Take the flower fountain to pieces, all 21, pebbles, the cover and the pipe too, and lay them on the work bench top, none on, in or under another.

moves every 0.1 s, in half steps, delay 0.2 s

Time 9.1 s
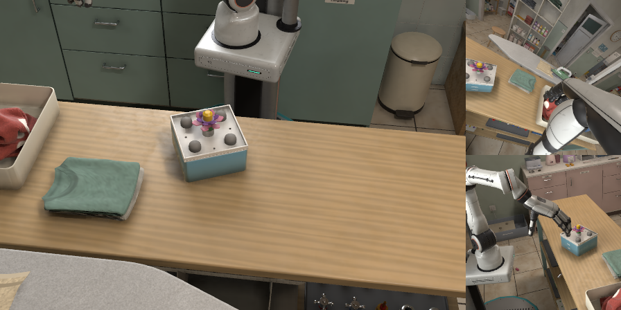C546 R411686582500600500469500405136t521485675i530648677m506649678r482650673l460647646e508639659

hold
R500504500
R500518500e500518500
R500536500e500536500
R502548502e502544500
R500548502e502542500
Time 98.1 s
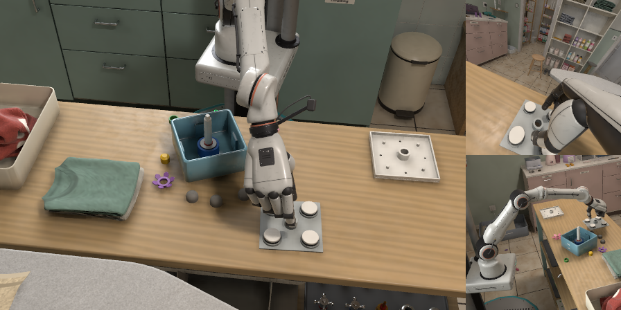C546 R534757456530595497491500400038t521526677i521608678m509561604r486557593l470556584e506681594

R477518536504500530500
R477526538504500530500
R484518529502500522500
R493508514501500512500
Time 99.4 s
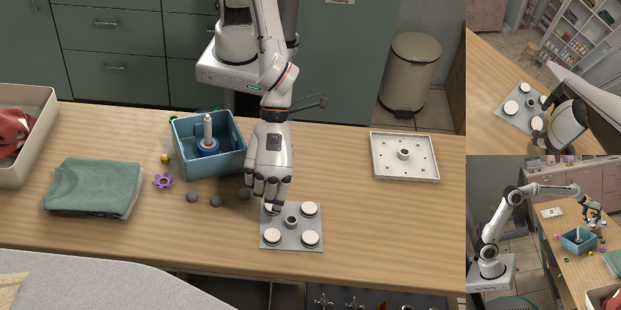C546 R526761466500600500492500400034t521528676i521605678m509561605r486557594l470556585e509675600

R498514504t500504500i500494500
R498502502t500504500i500494500
R498498502t500504500i500494500
Rt500504500i500498499
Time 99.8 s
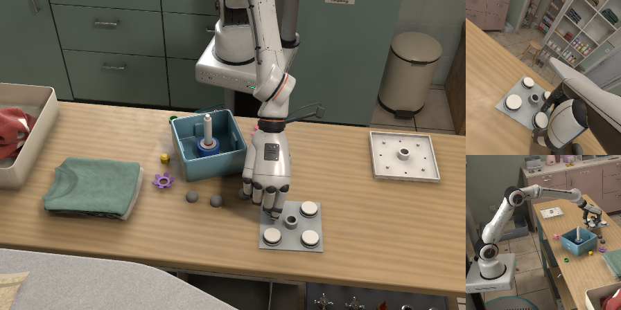C546 R525768466500600500493500400026t521533676i521599678m509561605r486557594l470556585e509676599

Rt500504500
R500500502i500494499r500500499l501500499
Rt501505499i501491499m500500497r500501497l501500497
Rm500500496r500500496l501500496
R498500504t501506498i501492498m500500496r500500496l500500496
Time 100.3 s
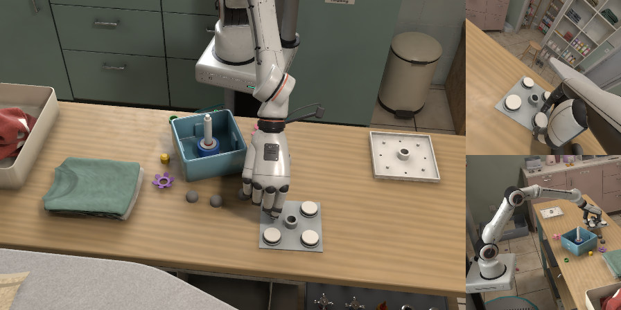C546 R525768466500600500493500400021t521537677i521595678m509562605r486557594l470556585e509676599

Rm500500496r499501497l500501497
R498496504r499501497
R500478502t500508499m500501497l500501498
R498456502t500509499i501492499m500501497r500501498
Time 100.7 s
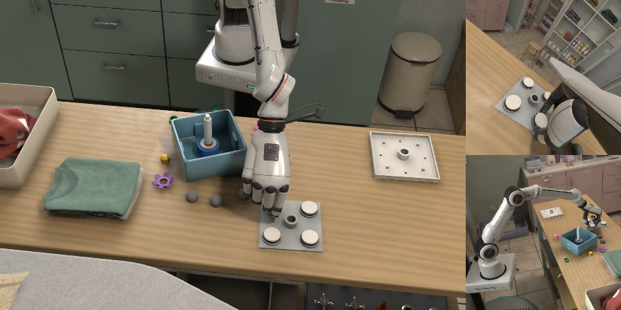C546 R525768466500600500493500400020t522536676i522593678m509562600r486557589l470556580e509676599

R494442500t500510498i501491498m500501497r500501497l500500498
R488444495
R479458486t501512498i501488497m500500497r500501497l501501497
R467472480t501513497i501487497m500500497r500501497
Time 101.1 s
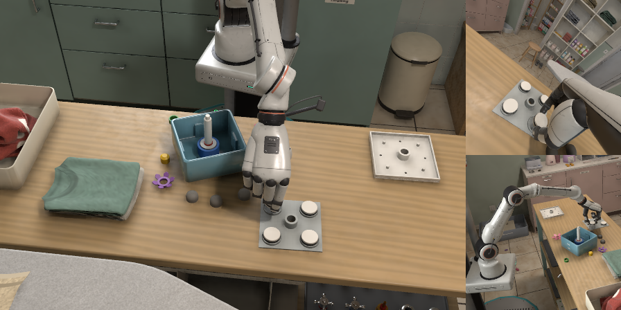C546 R525761466500600500493500400020t521537676i522593678m510563596r486558586l469557578e509675600

R456500473
R448522466t501515496i502485496m499500497r499501498l500501498
R442536464i502484496m499501497r499502498l500501498
R446538466
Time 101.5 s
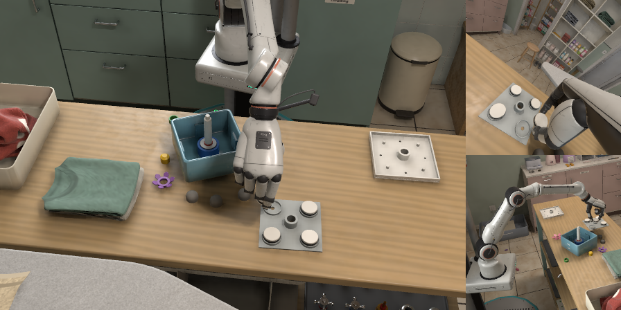C546 R518755462500600500493500400019t521537676i521592678m510563593r486559583l470558575e506677597

R460538475t501515497m500501498r500501498l500500498
R477534488
R490528497498500500500
R496522500t501512498i502488497
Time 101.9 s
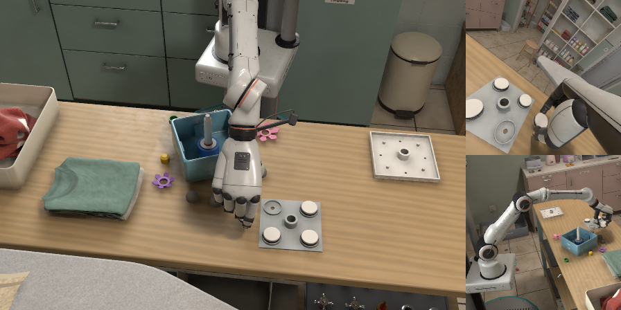C546 R508764454500600501493501400020t521537676i521592678m509564590r485561581l469559573e503684590

R498512502t500504499i500496499
Rt500499500i500501500l500500501
Ri500502500
Rt500499500i500502500
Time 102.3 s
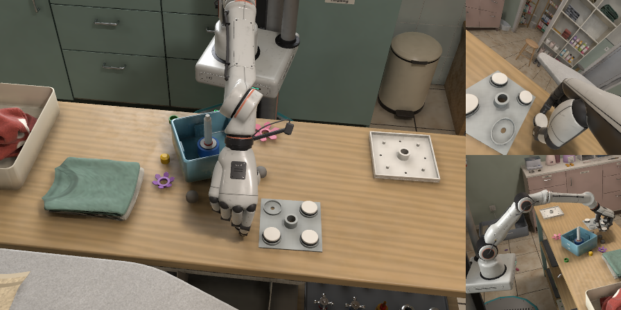C546 R506769453500600500493500400020t521536677i521592678m509564589r486561580l469559572e502686589

Rt500498500i500502500
Rt500494500i500508500m500499503r500499502l501499502
Rt500493500i500511500m500500503
Rt500496500i500511500m500498509r500497508l502497505
Rt500501500i500507500m500500508r500498505l502496505
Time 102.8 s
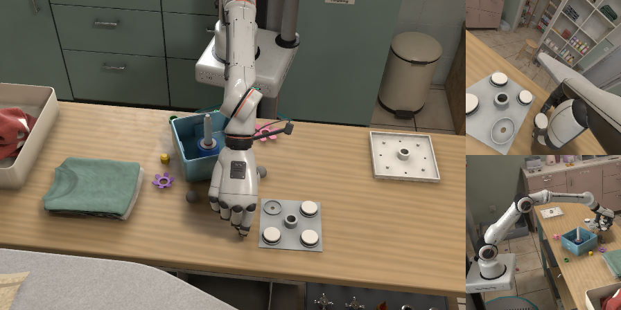C546 R506769453500600500493500400025t521533677i521595678m509564590r486561580l468559573e502685589

Ri500504500m500500509r500499504l501498507
Ri500502500m500499507r500500503
Ri500501500m500499505l500501504
Ri500499500m500499503r500500503
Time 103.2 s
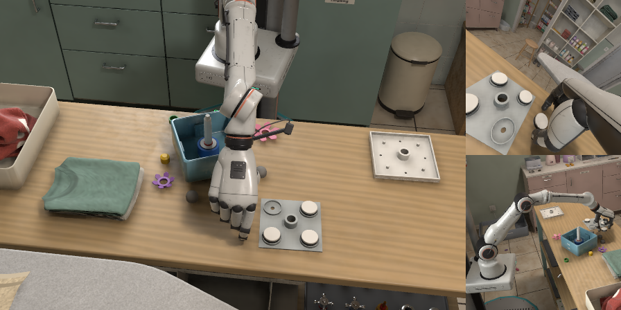C546 R506769453500600500493500400033t521530677i521606678m509563600r486558587l470555580e502685589

Ri499498500r500500503l501500502
R500494502t500497500i499500500r500500503
R500476502r500500503
R502454500i501500500r500499502
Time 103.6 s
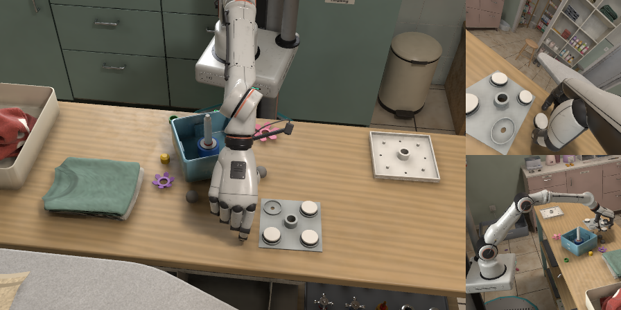C546 R506769453500600500493500400032t521531677i521606678m509562605r486558591l469556584e502685589

R512446495
R527456488i500499500
R544474477
R554490470
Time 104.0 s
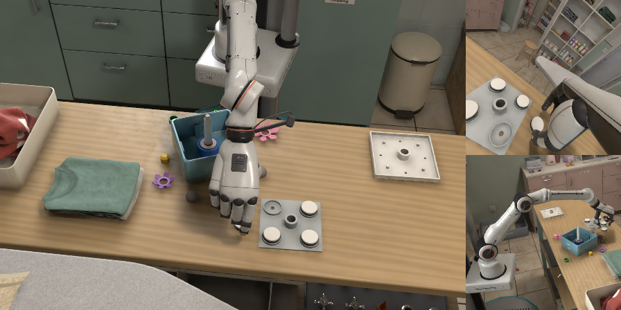C546 R507762453500600500493500400034t521528677i522606678m509562605r486557594l470555584e502685589

R560504468i500499500
R560506470
R537504483
hold
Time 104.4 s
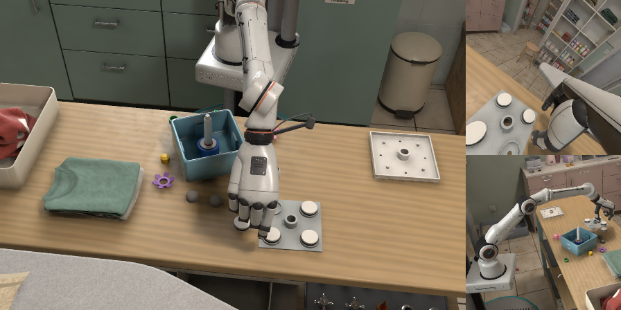C546 R519759446500600501493501400034t521528677i521605678m509562605r486557594l470555584e507693583

hold
hold
hold
hold
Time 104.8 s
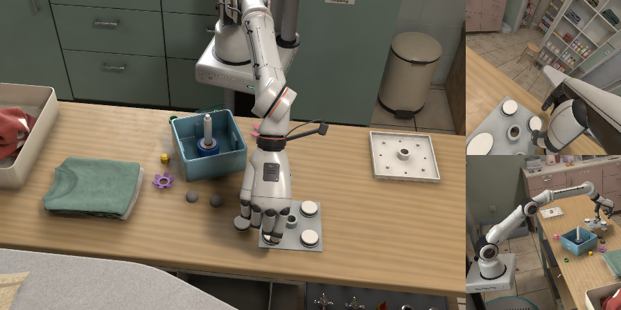C546 R523760444500600500493500400034t521528677i521605678m509562605r486557594l470555584e509697580

hold
hold
hold
R498496502
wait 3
R500516506
R497534508500502500500t500503500i500497500
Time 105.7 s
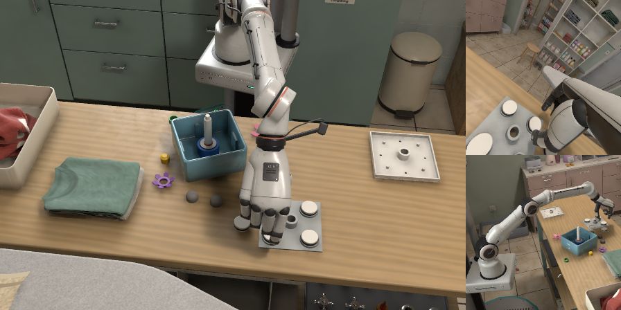C546 R523760444500600500493500400034t521528677i521605678m509562605r486557594l470555584e509697580

R497538508t500505500i500495500
R498526504t500505500
R500512504t500505500i500495500
R500504504t500504500i500495500
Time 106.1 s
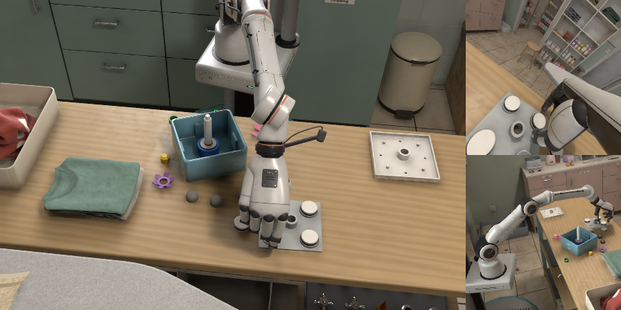C546 R523766445500600500492500400029t521532677i521602678m509562605r486557594l470555584e509696581

R500498502t500504500i500495500
R498498502t500504500i500495500
Rt500504500i500495500
Rt500500499i500499500
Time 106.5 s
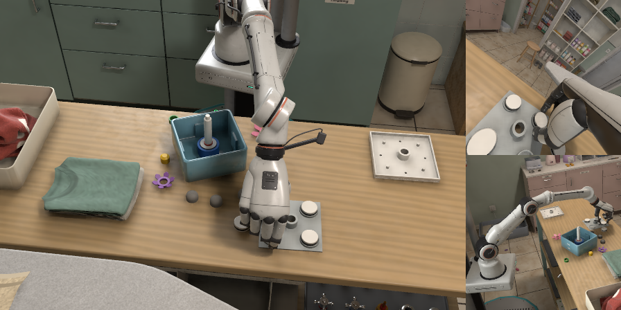C546 R523768445500600500492500400021t521536677i522597678m509562605r486557594l470555584e509696581

Rt500505498i500494498m500500499r500500499l500500499
Rt501511497i501488497m500500495r500500496l501500496
R500500502t501515497i502485496
Rm500500495r500500496l501501496
